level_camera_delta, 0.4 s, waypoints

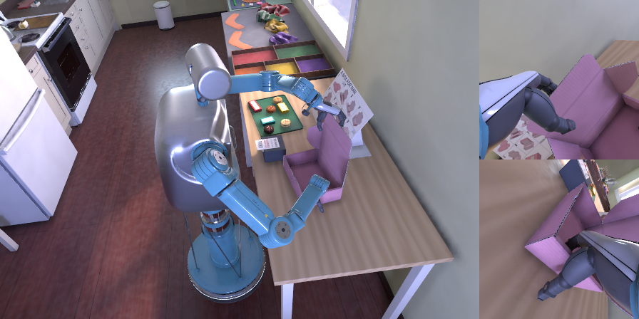R 241 1141 874, 27 96 -10, -8 13 99, 87, tips 15 -8 124, 19 89 127, 4 100 126. L 296 864 1038, 9 100 0, -100 9 1, 62, tips 15 -8 124, 21 -85 125, 4 -85 125. Base. Camera 1166, -6 70 71, 100 9 0

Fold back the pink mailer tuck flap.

R499510500498500501509t500496498i503523494m500506500 L501502500500500500501t500500500m500500500 B500500500
